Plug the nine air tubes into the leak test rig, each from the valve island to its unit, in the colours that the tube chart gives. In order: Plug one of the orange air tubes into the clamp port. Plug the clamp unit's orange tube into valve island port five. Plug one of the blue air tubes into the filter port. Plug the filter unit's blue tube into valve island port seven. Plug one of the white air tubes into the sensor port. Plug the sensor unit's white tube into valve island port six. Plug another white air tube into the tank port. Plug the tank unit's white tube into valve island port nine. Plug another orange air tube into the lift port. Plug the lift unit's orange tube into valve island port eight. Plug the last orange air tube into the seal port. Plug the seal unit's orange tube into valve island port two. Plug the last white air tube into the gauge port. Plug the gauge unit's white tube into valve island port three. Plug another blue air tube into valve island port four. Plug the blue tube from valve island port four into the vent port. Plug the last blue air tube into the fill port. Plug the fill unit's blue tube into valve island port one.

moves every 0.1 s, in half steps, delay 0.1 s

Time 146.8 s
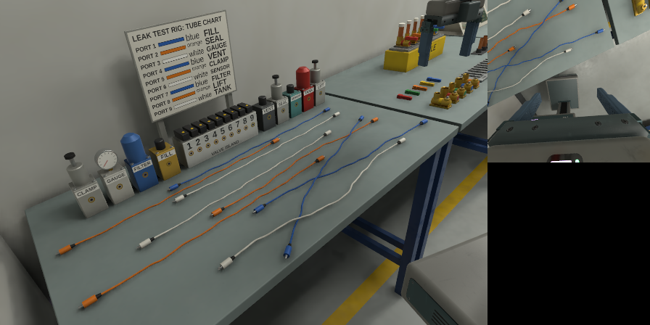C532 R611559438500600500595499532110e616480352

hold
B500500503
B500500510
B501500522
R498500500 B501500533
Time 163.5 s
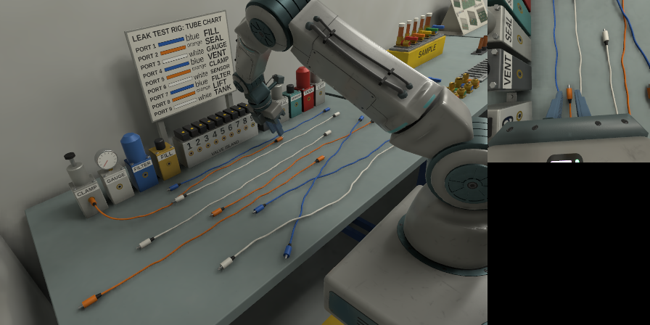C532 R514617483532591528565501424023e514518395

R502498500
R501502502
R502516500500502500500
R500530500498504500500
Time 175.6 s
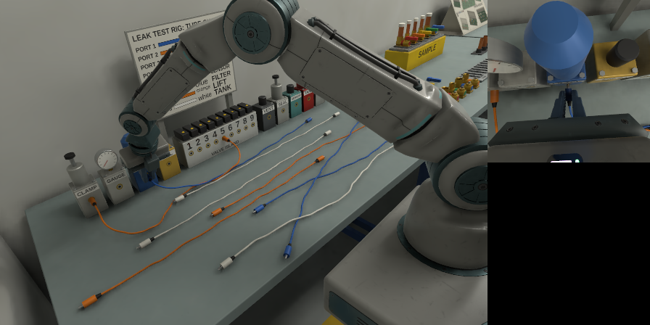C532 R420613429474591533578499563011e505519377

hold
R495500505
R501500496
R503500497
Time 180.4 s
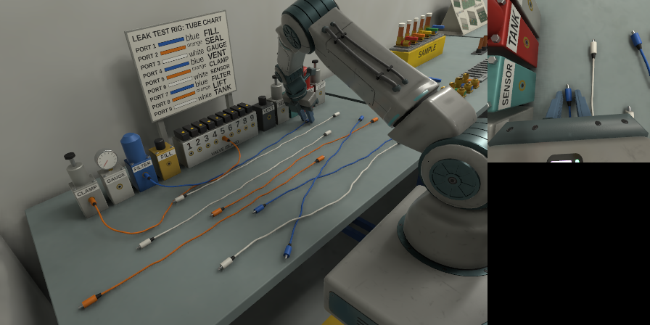C532 R545624514530590531572500430023e531527420

hold
hold
hold
R498498500
R495478495
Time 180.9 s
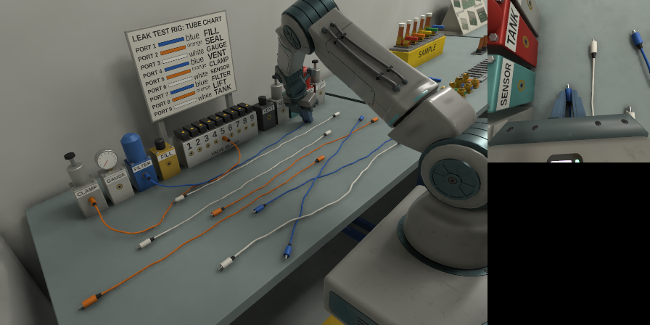C532 R545624514530590531572499430012e531527420

R491454487500498500500
R479432476500492500500
R465424465500484500500
R450444453500470500500
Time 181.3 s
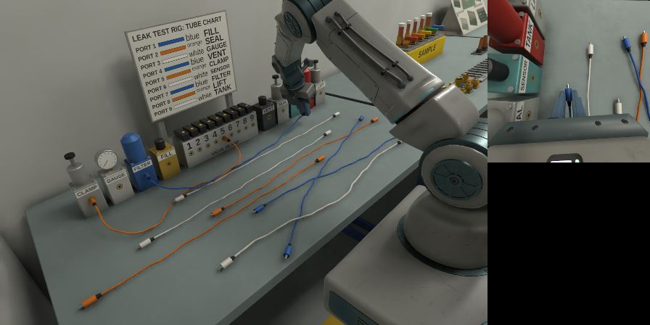C532 R541613510529590532575500434012e531521416

R437476444500458500500
R434496443498450500500
R436500443498450500500
R437502444500450500500
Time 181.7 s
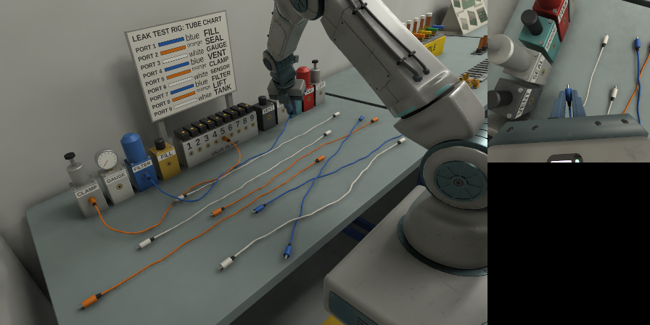C532 R528608499517590539592499461012e532509404

R436504443500450502500
R435504445500450502500
R437502446500450500500
R437504444500450500500
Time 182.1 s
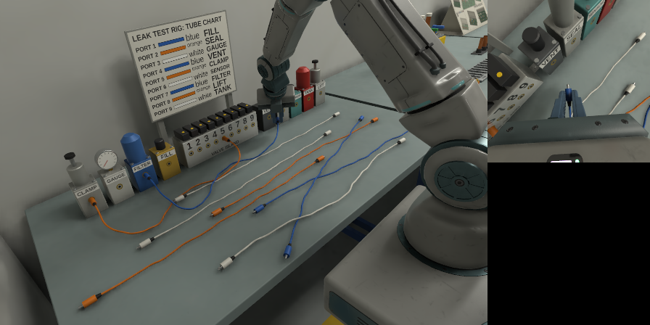C532 R513609487501590543600500498012e536502398

R437504444498450500500
R438504450498450500500
R438508460500450502500
R442514484500452502500
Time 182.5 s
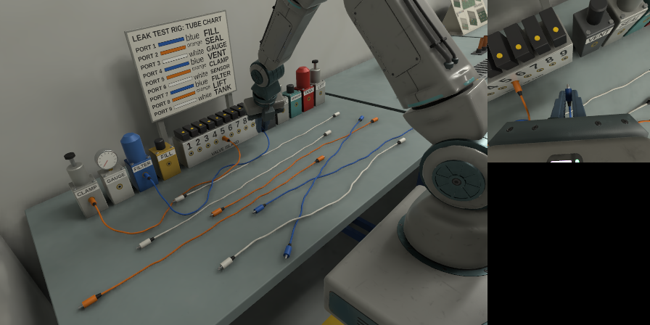C532 R499609475486590541593499536012e540498396

R449520508500454502500
R457518527498466501500
R470512532500480502500
R483506519500490500500
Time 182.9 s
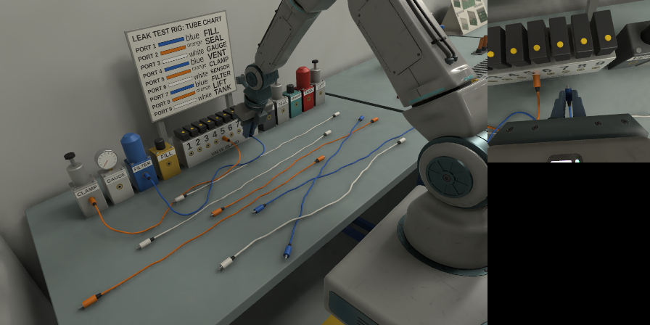C532 R489613478474590534579500561012e546502405

hold
R500500500
hold
hold
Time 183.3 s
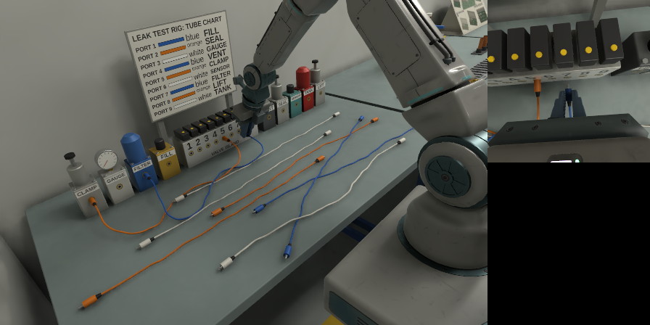C532 R488613479473590534577499563012e546504409

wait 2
R494500509
R486498515
R485500519
R485498519
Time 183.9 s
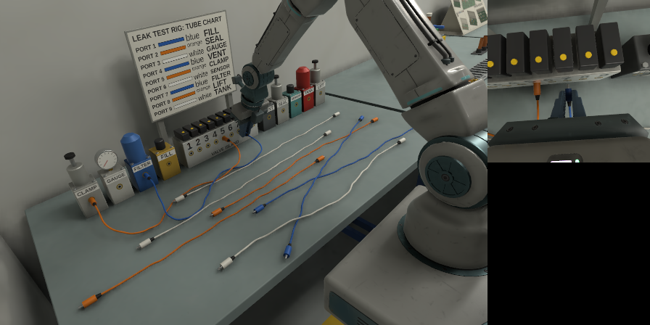C532 R486613481473590533577499563012e545505409

R485498521501500502500
R482498524
R488500514
R500500500
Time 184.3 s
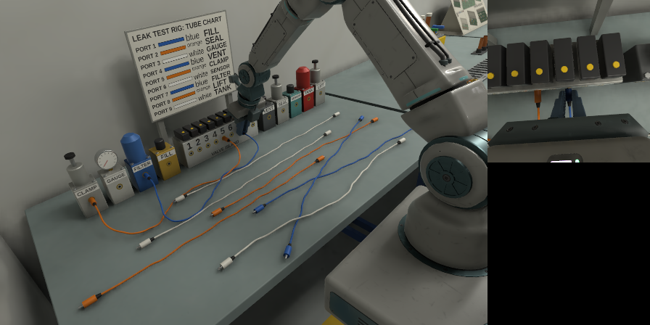C532 R484613484474591532577500564012e544508412

R502500499
hold
hold
R502500499500500500511
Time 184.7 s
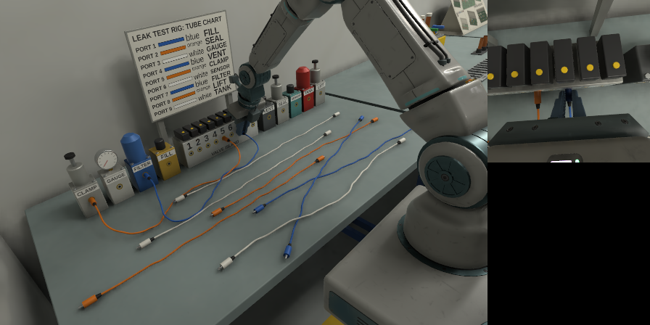C532 R484613484473590534577500563012e545507411

hold
hold
R500498500
R505490495
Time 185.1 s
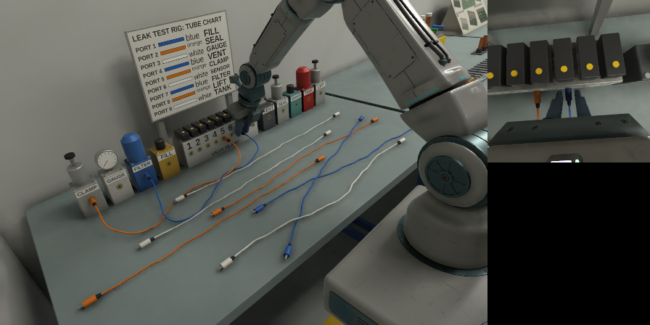C532 R484613484472590534577500563023e545507411

R518472486500502500500
R542464489500514500500
R568470508500530500500
R580482528498542500500
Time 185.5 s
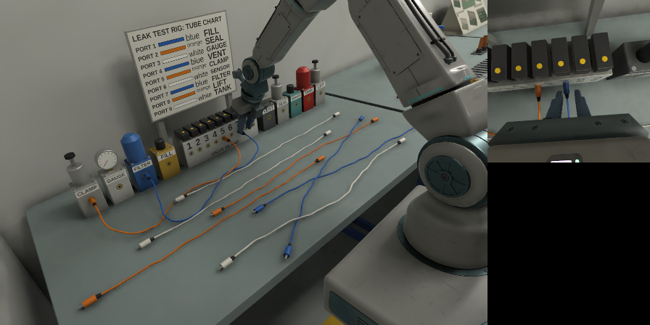C532 R489609482474590535580500560023e547502407

R585492539498548500500
R584494543500550498500e492498492
R584496543500550498500
R586496543500550500500
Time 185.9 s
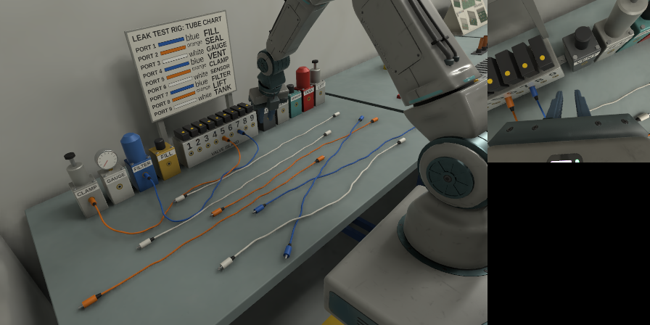C532 R507606489487590541596500529023e547500403

R586496543500550500500
R584496543500550500500
R584496543500550500500
R584496543500550498500
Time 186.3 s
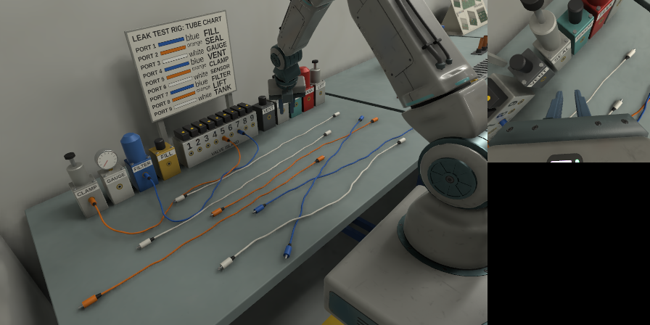C532 R526605498503590543600501492023e545502405

R586496543500550498500
R584498543500550500500
R586496543502550500500
R586500543502550499500
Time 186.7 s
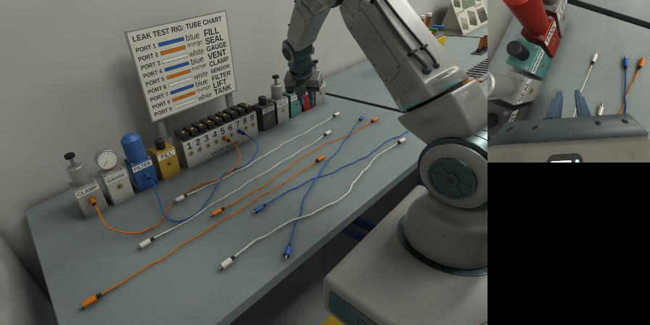C532 R545604507519591538589501455023e543507410

R588508544500548500500
R581526540500538500500
R568550535500524498500
R548558524500512498500
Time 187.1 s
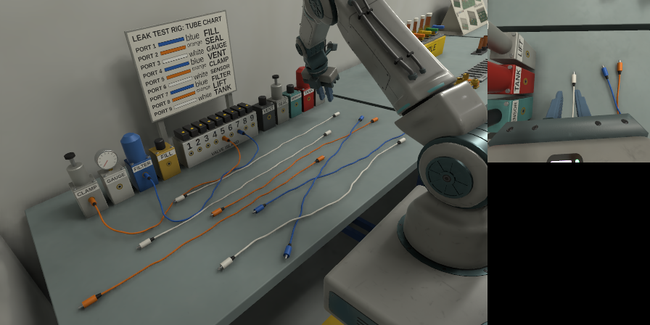C532 R563607516531590530569501427023e544516420

R531550516500506500500
R517532506
R504514501
R498504500500498500500
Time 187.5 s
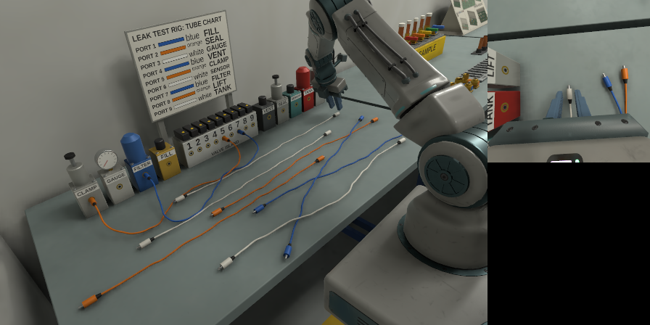C532 R571617520533590528564500423023e546524426

hold
hold
R504514499500502500500
R504530499
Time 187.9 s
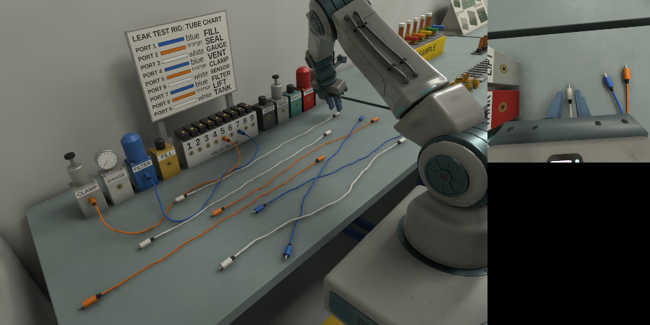C532 R571618520533590528564500424023e546524427

R502530500
R500520500
R500510500
R500506500500500500477
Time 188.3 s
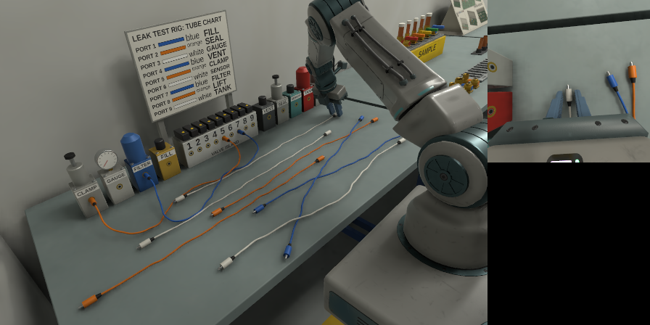C532 R571623520533590527564500423023e545527428

hold
hold
hold
R498496500
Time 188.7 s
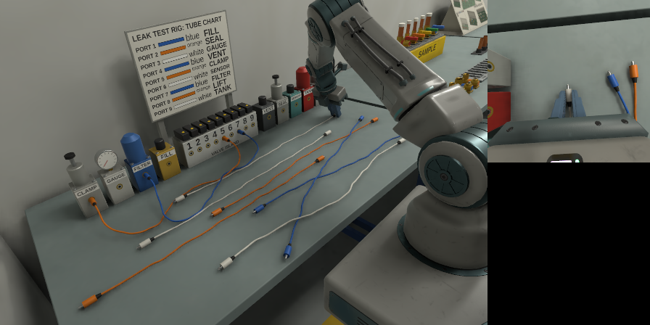C532 R571624520533590527564500423011e545527428

R494476501
R485454501500498500500
R475436500500486500500
R467434498498474500500
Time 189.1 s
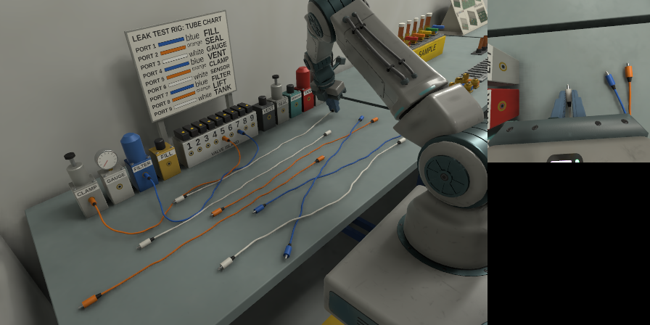C532 R569617520532590528565500424011e545525427

R466452496498460500500
R470476495500452500500
R475490492500448500500
R475496492500448500500
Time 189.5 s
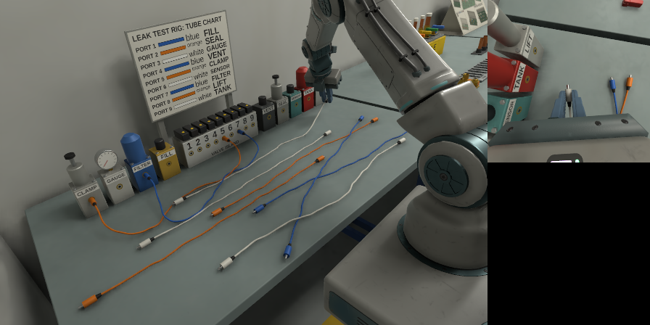C532 R562608519523590536585499448011e548515421

R475500492500448500500
R477502492500448500500
R477502492500448502500
R477504492500448502500
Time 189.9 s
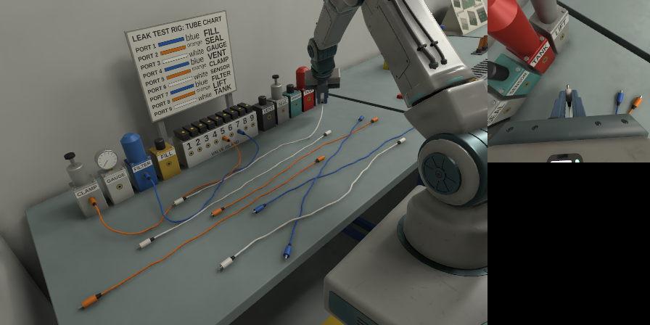C532 R557608518507590543599499485011e557509419

R477504494500448502500
R474506496500448502500
R473508500500448500500
R472510504500448500500
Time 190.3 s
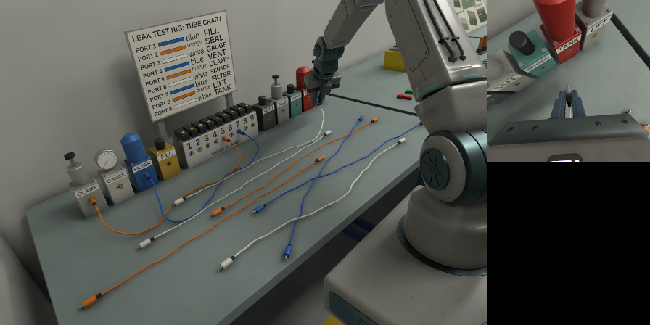C532 R552609517490590542597499525011e571507421

R469512511500450502500
R468514521500452502500
R468514529500464500500
R470512530502478500500
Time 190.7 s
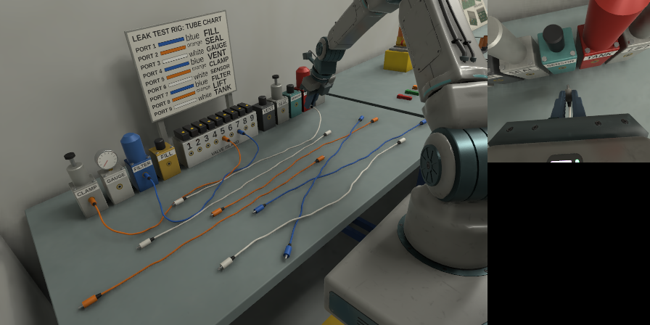C532 R545612520476590535582499558011e582514427

R481506518502490500500
hold
R500500500
R500500500
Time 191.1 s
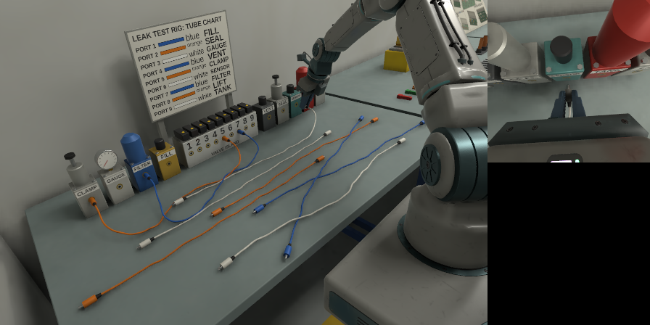C532 R542613523474590534578499563011e583519431

hold
hold
R492500506
R484498515498498500500
R481498518
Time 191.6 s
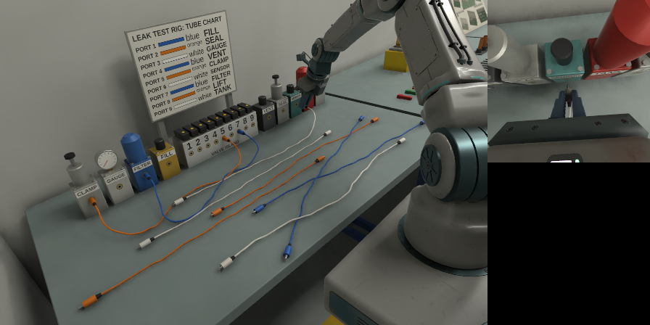C532 R541613524473590534578499563011e582519431

R483498519
R483500521
R480500522
R488500514
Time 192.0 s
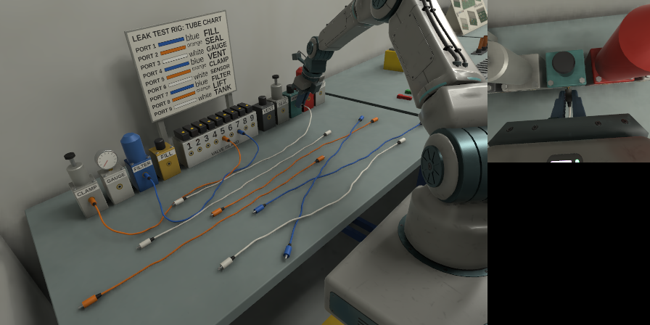C532 R538613527474591532577500564011e579523434

R500500500
R501498496
hold
hold
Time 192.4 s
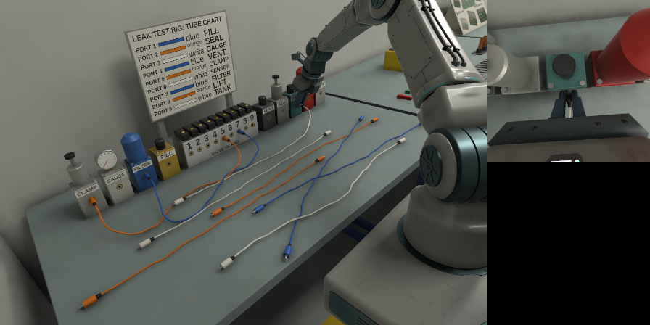C532 R538613528474590533577499563011e579523433

R501498496500500500512
hold
hold
R502500500
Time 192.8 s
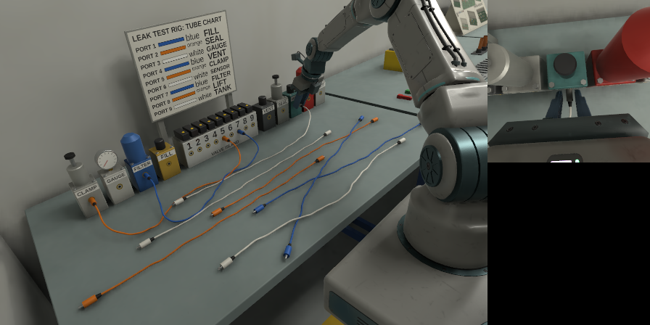C532 R538613527474590534577499563023e579523433

R502498499
R507482487
R509466471500496500500
R488466446500484502500
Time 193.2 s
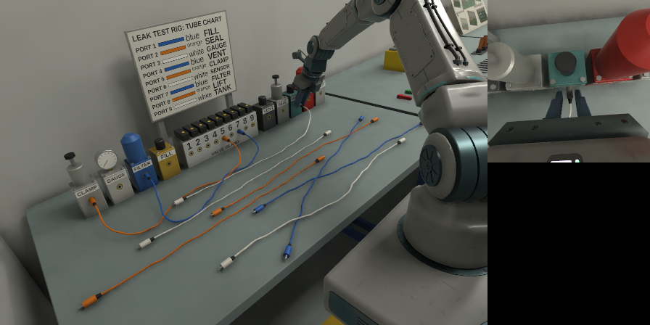C532 R539611526474590533577499564023e580521432

R459476422500474502500
R435486412500466500500
R423492409498464500500
R423496409498462500500
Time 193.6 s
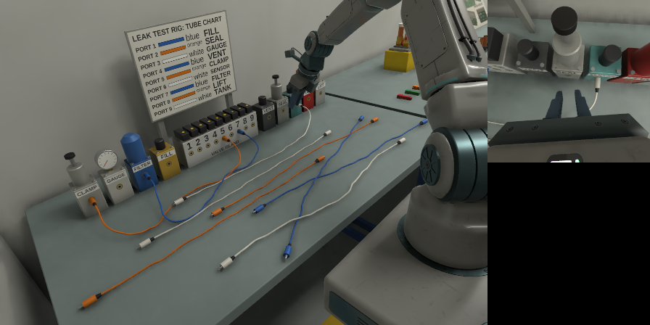C532 R529606509467590527562499578023e582512425

R423498409500462500500
R421496409500462500500e495488488
R421496411498462500500
R423496411498462500500
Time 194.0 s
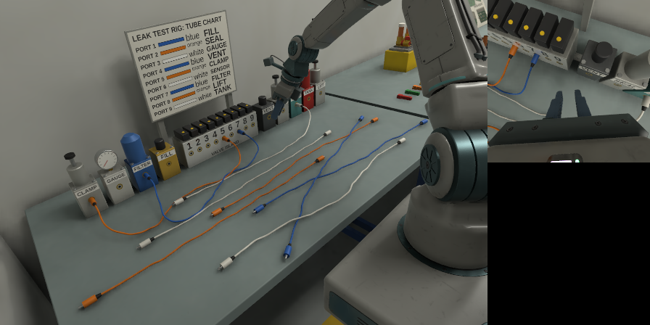C532 R511606489461591517538499593023e581507421

R421496409500462500500
R421496409500462500500
R423496411498462500500
R423498411498464500500
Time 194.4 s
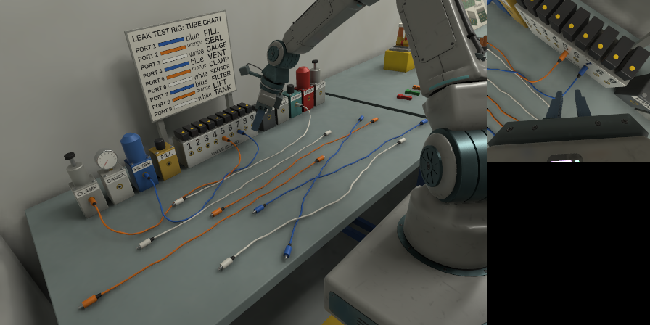C532 R494605470459591505510499600023e576506419

R423498411500464502500
R423496409500462502500
R423496409500462500500
R421496411500462500500
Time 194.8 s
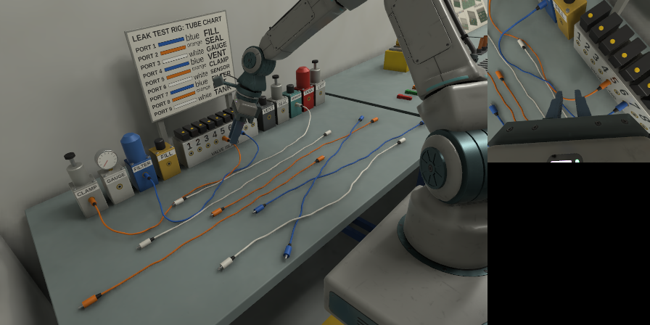C532 R477604451459591493482499598023e569506419

R421496409500462500500
R423498411500464500500
R425500412500464500500
R426506414500466500500
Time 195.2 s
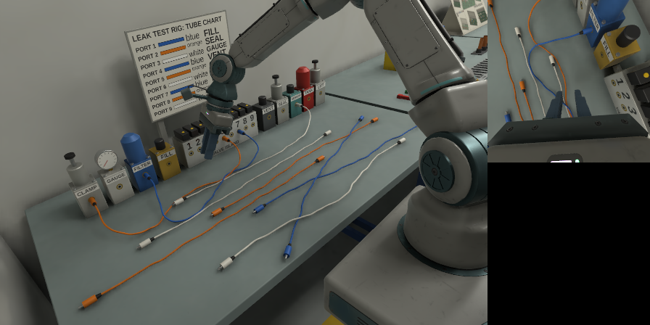C532 R460604431463591482455499589023e557509419

R431518420500470500500
R444540435498480501500
R457558455500490502500
R474556473500496502500
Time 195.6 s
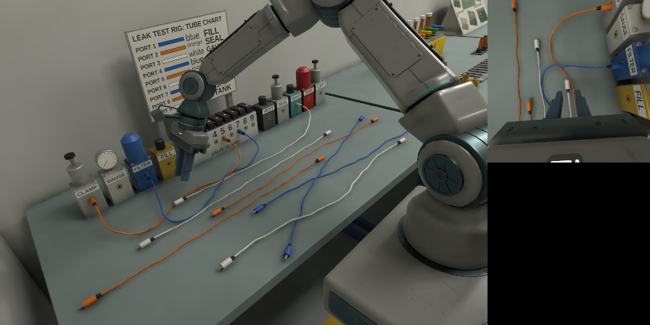C532 R446610416467591474439500579023e544516420

R484540482
R494520492
R499506498
hold
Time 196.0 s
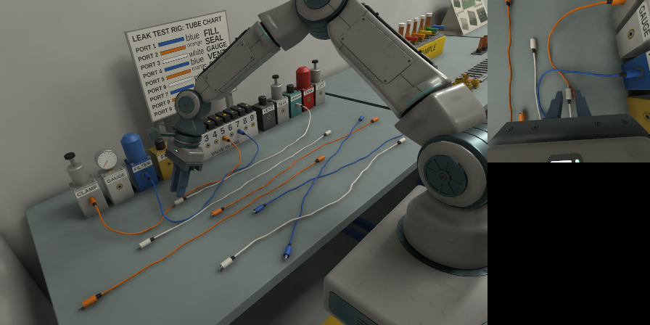C532 R442617412467591474438499578023e538521420

hold
R483502494500510500477
R464504487500520500500
R455506481500522500500
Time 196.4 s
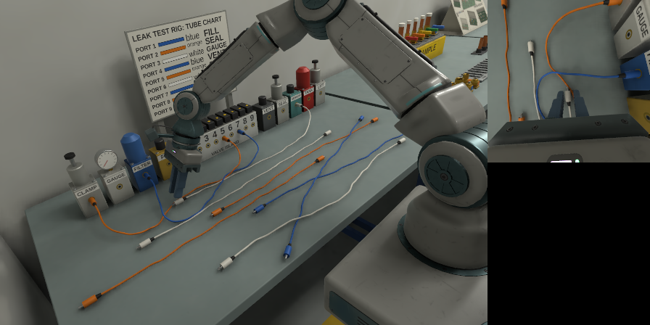C532 R440618411465590476442500581003e537521420

R461508482500522500500
R478514490
R492522498502504500500
R501524502
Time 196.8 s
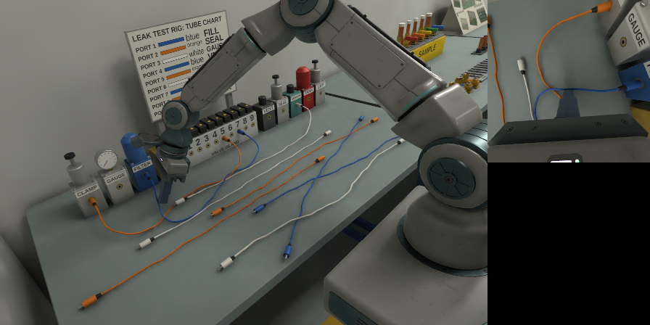C532 R433620409462590480452499588000e529521414

R502520500
R502512500
R500504500500500500523
hold
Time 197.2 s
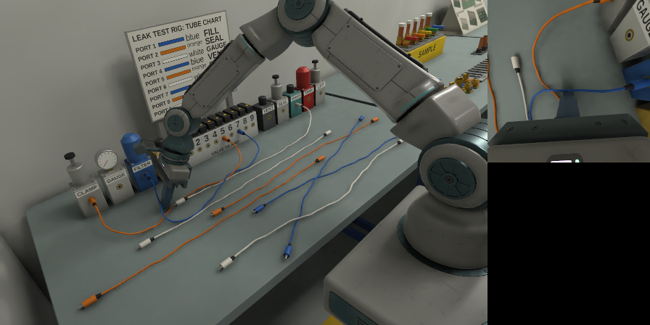C532 R433624409462591481452499588000e528523415

R500500500
hold
R502500500
R505500497
